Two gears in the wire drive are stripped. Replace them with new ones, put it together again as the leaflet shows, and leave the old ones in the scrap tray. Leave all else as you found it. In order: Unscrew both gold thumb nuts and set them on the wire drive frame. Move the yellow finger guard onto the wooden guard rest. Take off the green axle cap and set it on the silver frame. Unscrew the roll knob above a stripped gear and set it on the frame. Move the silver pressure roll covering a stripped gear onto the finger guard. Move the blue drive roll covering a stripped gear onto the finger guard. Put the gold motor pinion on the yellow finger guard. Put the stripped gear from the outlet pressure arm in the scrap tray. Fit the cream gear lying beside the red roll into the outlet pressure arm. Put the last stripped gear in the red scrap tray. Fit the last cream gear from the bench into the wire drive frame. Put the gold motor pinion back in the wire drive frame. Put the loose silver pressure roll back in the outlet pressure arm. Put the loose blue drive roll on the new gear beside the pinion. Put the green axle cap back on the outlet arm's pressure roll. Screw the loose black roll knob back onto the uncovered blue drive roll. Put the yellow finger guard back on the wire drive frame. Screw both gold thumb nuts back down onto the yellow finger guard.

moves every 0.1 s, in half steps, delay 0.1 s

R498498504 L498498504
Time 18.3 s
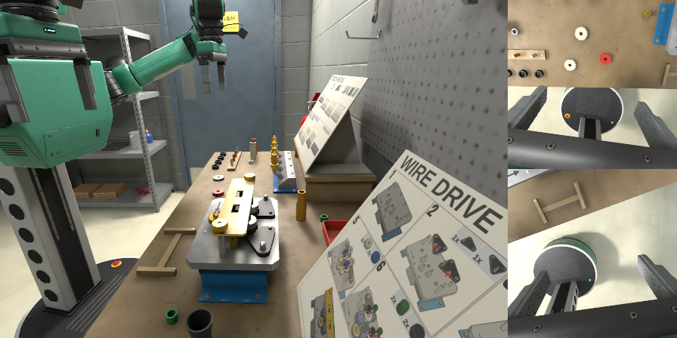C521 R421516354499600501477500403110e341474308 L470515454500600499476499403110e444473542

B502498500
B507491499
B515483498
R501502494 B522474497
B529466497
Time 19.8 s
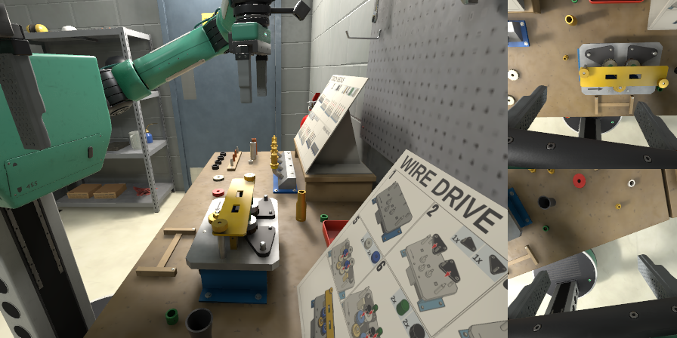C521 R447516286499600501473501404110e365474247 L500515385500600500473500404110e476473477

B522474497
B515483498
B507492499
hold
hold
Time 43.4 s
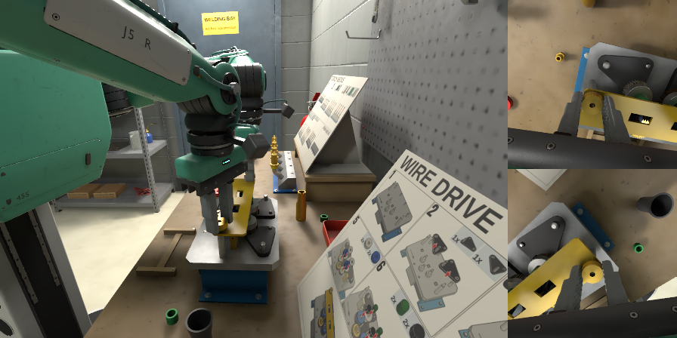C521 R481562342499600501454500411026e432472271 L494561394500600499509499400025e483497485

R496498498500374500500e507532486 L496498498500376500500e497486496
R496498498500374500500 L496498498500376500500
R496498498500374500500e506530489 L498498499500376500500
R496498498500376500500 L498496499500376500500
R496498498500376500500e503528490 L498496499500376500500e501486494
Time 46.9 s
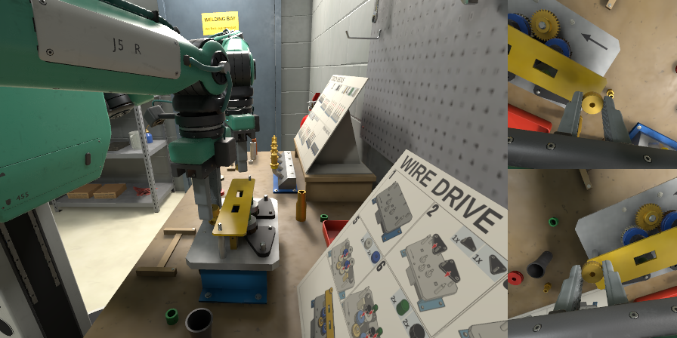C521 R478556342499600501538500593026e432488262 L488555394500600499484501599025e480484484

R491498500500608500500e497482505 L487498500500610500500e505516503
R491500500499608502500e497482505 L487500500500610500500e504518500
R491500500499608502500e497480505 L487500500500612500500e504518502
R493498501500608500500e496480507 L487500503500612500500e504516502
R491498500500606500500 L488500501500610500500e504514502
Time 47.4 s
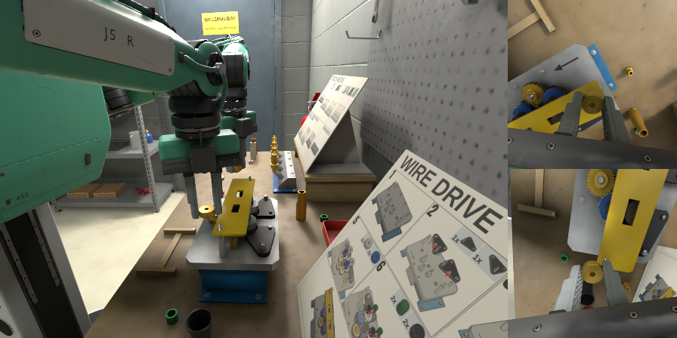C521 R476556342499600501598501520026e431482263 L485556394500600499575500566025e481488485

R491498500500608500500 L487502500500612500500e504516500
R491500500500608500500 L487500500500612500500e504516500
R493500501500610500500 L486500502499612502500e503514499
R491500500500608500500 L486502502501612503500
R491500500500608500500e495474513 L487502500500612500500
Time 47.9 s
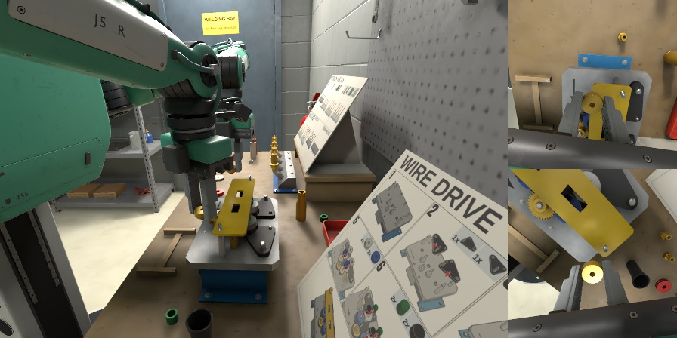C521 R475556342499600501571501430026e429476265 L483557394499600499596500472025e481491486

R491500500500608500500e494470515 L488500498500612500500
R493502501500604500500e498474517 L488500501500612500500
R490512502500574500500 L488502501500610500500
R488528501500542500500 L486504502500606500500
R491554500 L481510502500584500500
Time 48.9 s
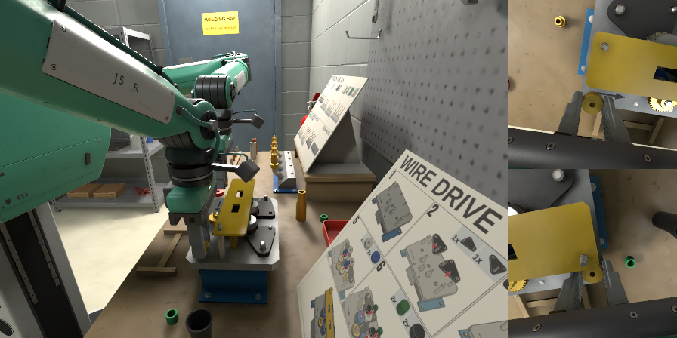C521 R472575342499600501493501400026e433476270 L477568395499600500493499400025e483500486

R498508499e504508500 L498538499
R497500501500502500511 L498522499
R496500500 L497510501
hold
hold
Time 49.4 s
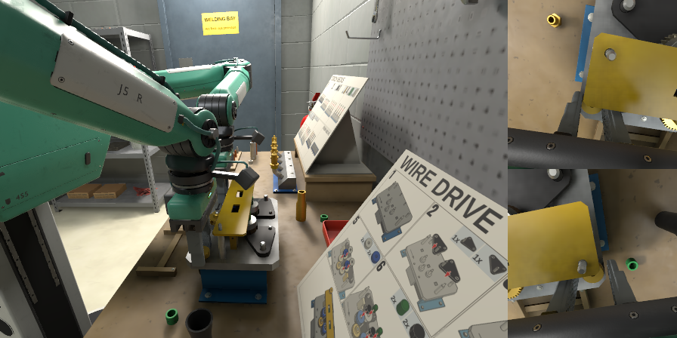C521 R472577342499600500492500400037e434477270 L477576395499600499493499400025e484505485

L498500499500502500512
hold
hold
hold
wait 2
R498484499 L497480501
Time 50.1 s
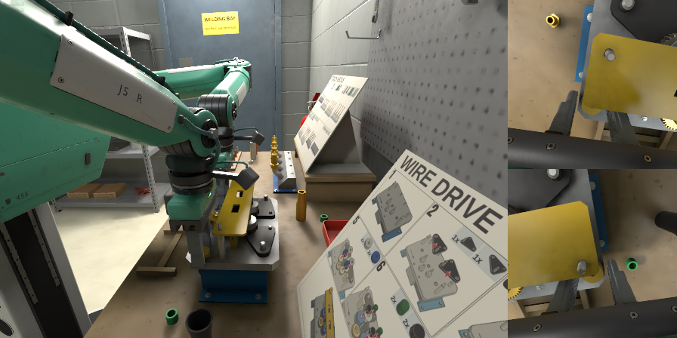C521 R472577342499600501492500400037e434477270 L477576395499600499492499400037e484505485

R499470497 L497460501
R497458480 L497436501
R498454456 L497424496500498500500
R499456428e448486448 L504430484500488500500
R499462407e439492439 L510448467502474501533e508468468
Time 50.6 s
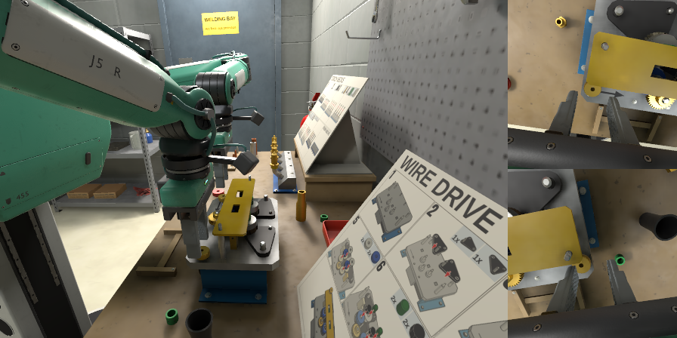C521 R472568336499600501492500400037e429474266 L477562395500600499494499400037e483500486

R498466400e436498437 L514468455502440501500e515470454
R498468400e437502443 L519478447501408498500e517474446
R498472413e445504454 L520486445501390498500e516480443
R497476431 L520488448500386500500e513480444
R500482453 L520488448498386499500
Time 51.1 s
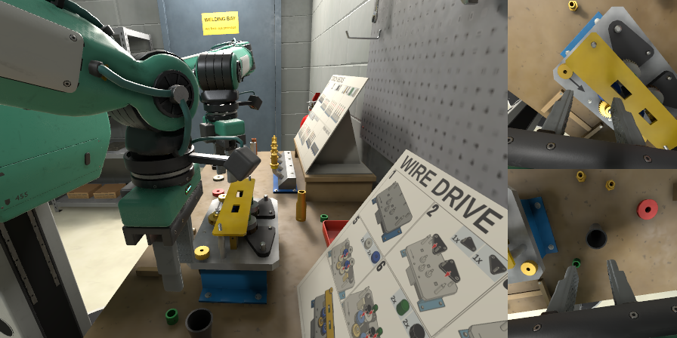C521 R472560311499600501492501400037e410473249 L482556381499600500568501426069e487491472

R499488472 L520488448499388497500
R497494487 L520494445499404497500
L518502448500426500500
L512512468500460500500e506498463
L504520488498486499500
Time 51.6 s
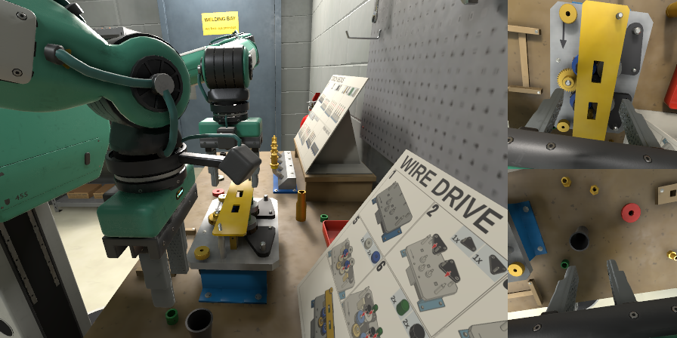C521 R472558307499600501492501400037e408474247 L487555368499600500600501490070e489489461

L499514502498498499500
L498506504
R499498502 L499500502
hold
hold
hold
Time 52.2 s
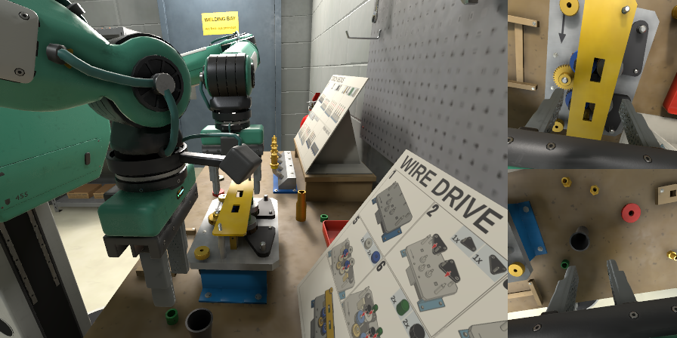C521 R472558307499600501492501400037e408474247 L488558368499600500600501493070e489489459

hold
hold
R499498502
R500498504 L498498504
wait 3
L499508502
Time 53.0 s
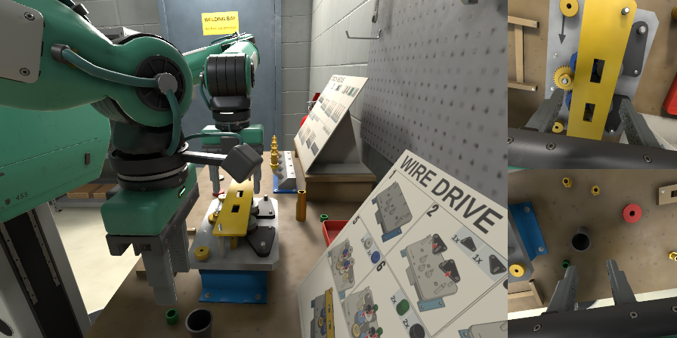C521 R473558307499600501492501400037e408474247 L488558368499600500600501492070e489489459

L499518502
L499528502
L499528502
L497522501
R497498501 L497512501
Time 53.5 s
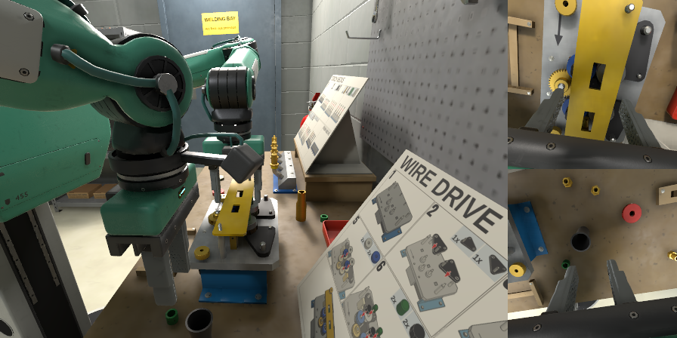C521 R473558307499600501492501400037e408474247 L488563368499600500600501493070e490492459

hold
L499500502
L499498502500500500460
L499500502500500500460
L497498501500500500460
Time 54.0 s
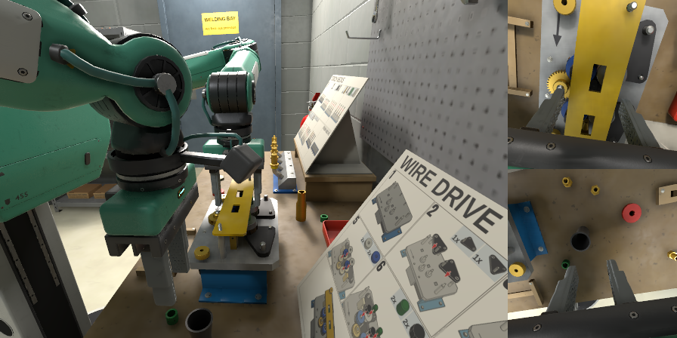C521 R472558307499600501492501400037e408474247 L488565368499600500600501493058e490493459

L497498501498500499490
L497498501498500499490
L499498502500500500490
hold
hold
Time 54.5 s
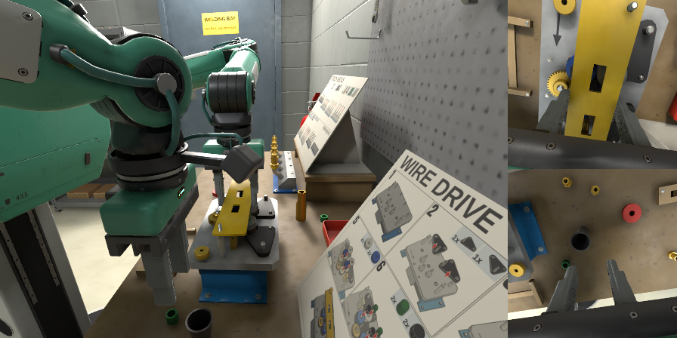C521 R472558307499600501492501400037e408474247 L488565368499600499600501492056e490493459

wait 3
L497490501
L497482501
L497472501
L499468502
L495466502
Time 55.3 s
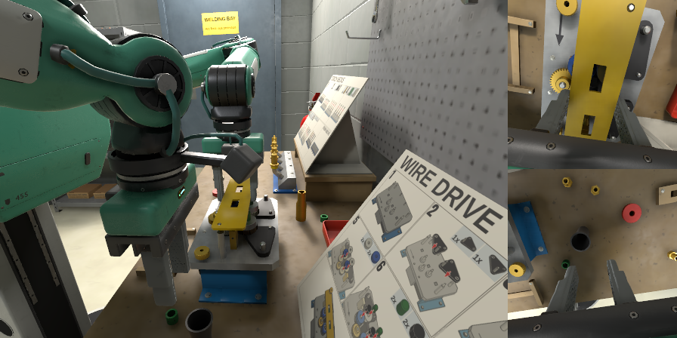C521 R472558307499600501492501400037e408474247 L488560368499600499600500492056e489491459

L485470503
L457480505
L427496505e497486496
L410520508
L408542509
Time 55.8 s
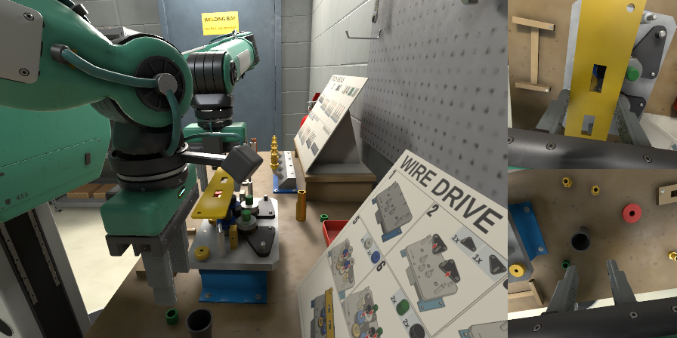C521 R473558307499600501492501400037e408474247 L477557369500600499600500493056e489488460

L413558507
L418566507
L425574506
L431580507e510538463
L441580505
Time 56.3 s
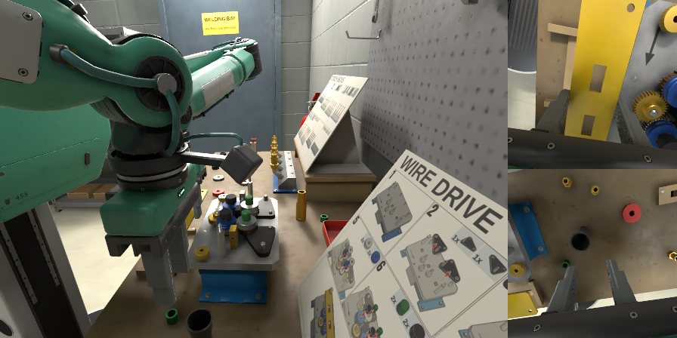C521 R473558307499600501492501400037e408474247 L456574370499600500600501493056e491494453

L453574505
L467564503
L482548504
L492532503
L496518503498500499500
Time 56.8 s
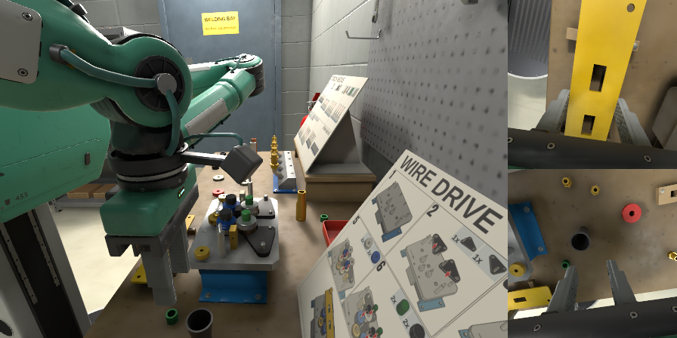C521 R473558307499600501492501400037e408474247 L447591371499600500600501493056e493504445

L499508502
L499502502500500500514
hold
L499500502
hold
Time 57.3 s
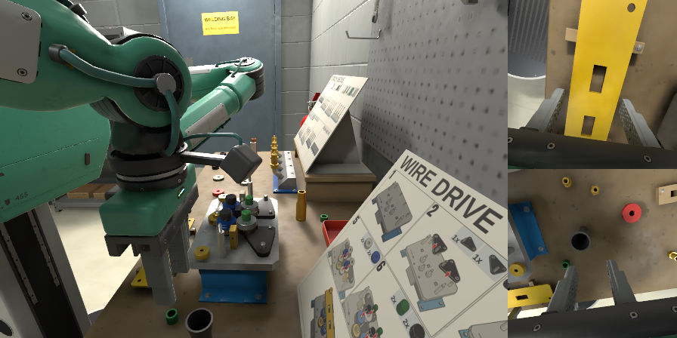C521 R472558307499600501492501400037e408474247 L447593371499600500600501493070e493507445

hold
hold
R505498516508480502463 L499484502
R515496532518456505500 L499466502
R526496554529428506500e536544505 L499442502e496458507
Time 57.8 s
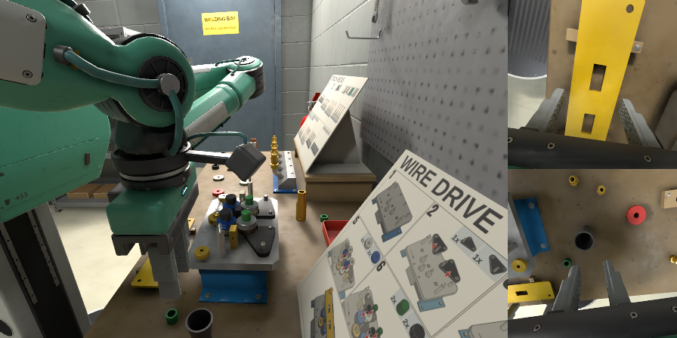C521 R473558309498600504501504400018e408475247 L447591371499600499600501493070e493506445

R534496569538408504500e549556510 L500424500
R536496577547402497500e553568511 L502420501
R536494577552402491500e550576512 L509430500
R535494577554402483500e550582517 L533440492
R535496577557406478500e552584525 L562446485500500500460
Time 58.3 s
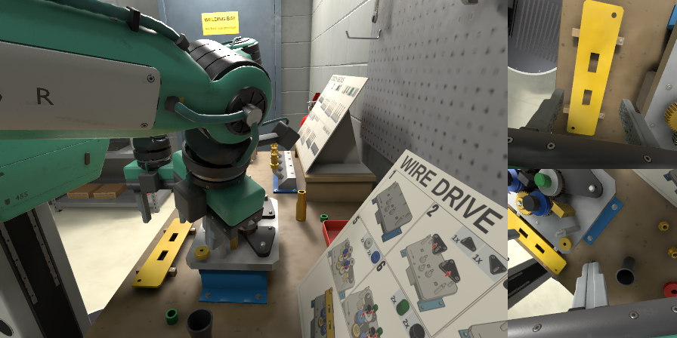C521 R483557327483592535573536441000e420489249 L449573371499600499600501492070e491494448

R537498576560410470500e549592528 L580448481500500500460
R537502576563416465500e546598533 L584450481500500500463
R534512574565420457500e546602542 L588456478
R529524569563430456500e540598545 L591464477
R521538551546454468500e531582541 L595476477
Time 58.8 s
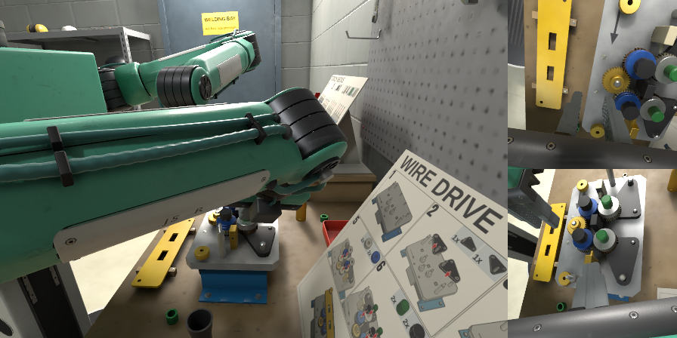C521 R492558346469571563595516528000e432513257 L471561365499600499600501492027e490488454

R512546529522480484500e518554527 L594486479
R505540512505494494500e508530515 L581496479
R500530504e504518509 L560508484
R497516501e503510506 L534516491
Re501506503 L512518499
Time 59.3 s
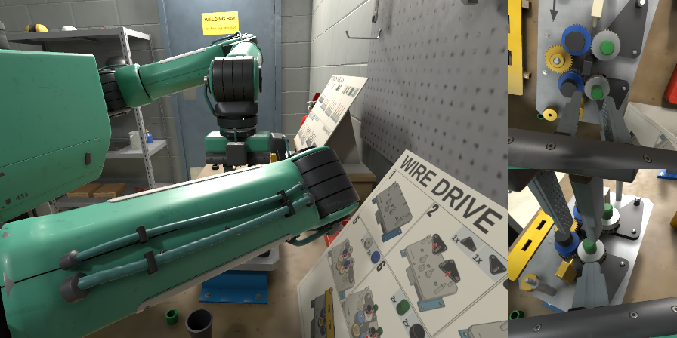C521 R495568351466564569590500544000e436526263 L492560360499600499600501492027e490490452

R497500501 L499512502
R497500501 L497506501
hold
hold
hold
R499508502 L497510501
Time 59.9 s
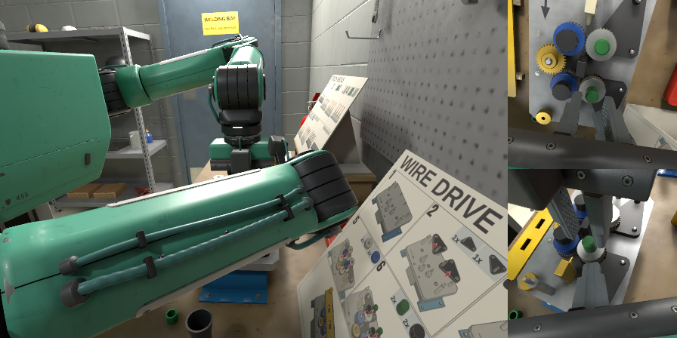C521 R495569351467565569590501543000e436526263 L492562360499600499600500492027e491492451

R498520504 L497522501
R498526504 L497524501
R499524502 L499516502
R499522502 L497506501
R497524501500500500500e502510505
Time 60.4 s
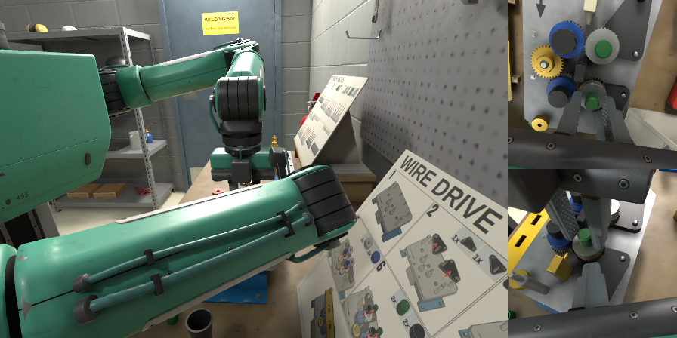C521 R495573352467564569590500543000e436529264 L492567360499600499600500492027e491494451

R497526501e502508505
L503500499500500500474
hold
hold
hold
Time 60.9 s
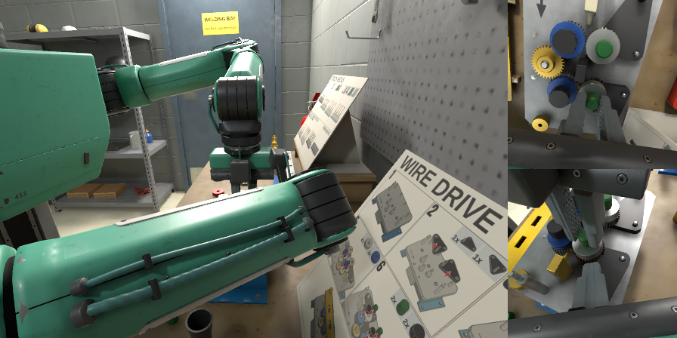C521 R495573352466563570590500543000e436529264 L492567360500600499600500492017e491494450

hold
hold
L499494502
L499486502
L499478502
L500476500
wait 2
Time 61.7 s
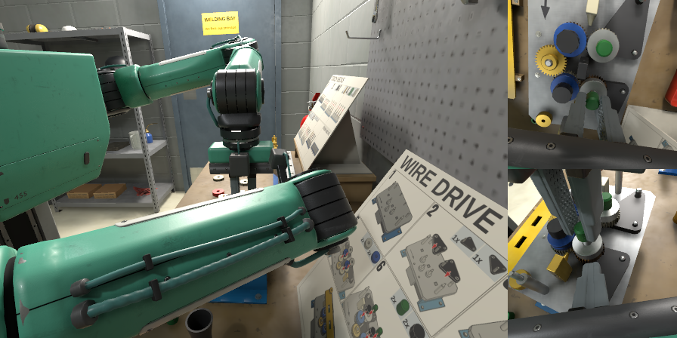C521 R495573352466563570590500543000e436529264 L492563360500600499600500492017e491493451

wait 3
L502500501
L503500499
hold
L502500501
hold
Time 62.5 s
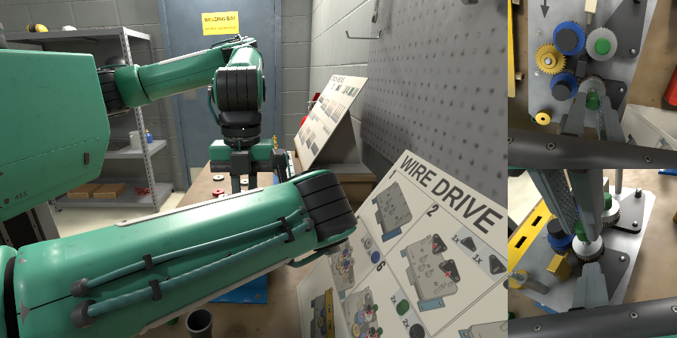C521 R495573352466563570590500544000e436529264 L492563360500600499600500492017e491493451

R497524501 L499498502
R497512501 L495490506500502500500
R497498501 L490480515500510500500
R496484503 L474478534500546500500
R496468503 L457482552502582501500
R493448496496502500500e499468493 L448486561502600501500
